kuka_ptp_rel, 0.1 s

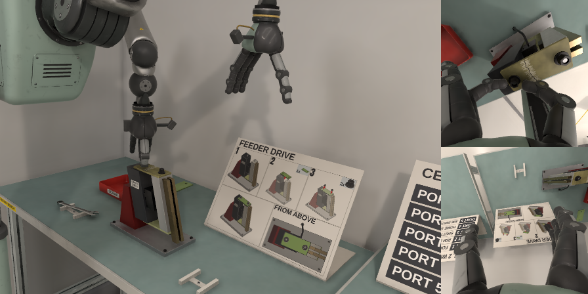R joints -12 126 23 124 -73 33 51, 406 -373 471, 0 0 -100, 0 100 0, 126, tips 0 -75 145, 23 74 147, 0 74 147, -23 74 147. L joints 105 -1 -123 118 -54 -2 -95, 343 -14 211, 0 0 -100, -49 -87 0, 22, tips 0 21 129, 23 -98 133, 0 -19 130, -23 -103 129. Torso joints 862. Base. Camera -307 -938 598, 70 66 -28, 70 -71 6

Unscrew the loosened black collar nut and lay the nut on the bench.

R: PTP_REL {A1 -0.14, A2 -0.06, A3 -0.02, A4 0.07, A5 0.10, A6 -0.17, A7 0.09}
L: PTP_REL {A1 0.76, A2 -0.68, A3 -1.02, A4 0.03, A5 1.39, A6 0.11, A7 -10.73}
L: GRIP(22.1)
SET_torso({t1 1.2})
